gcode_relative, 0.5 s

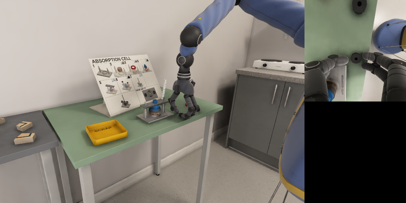R 592 -61 12, 0 0 -100, -99 17 0, 35, tips 0 -29 159, 15 28 161, -15 28 161. Base. Camera 169 646 359, 62 -71 -33, -75 -66 1

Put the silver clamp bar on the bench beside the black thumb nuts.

G91 G1 X5.5 Y7.1 Z91.3 A0.0 B0.0 C0.0 S50.6
M100 (thumb) 0.0 -7.6 1.5
M100 (index) 0.0 7.9 2.1
M100 (middle) 0.0 7.9 2.1
M100 (base) 0.0 0.1 0.1
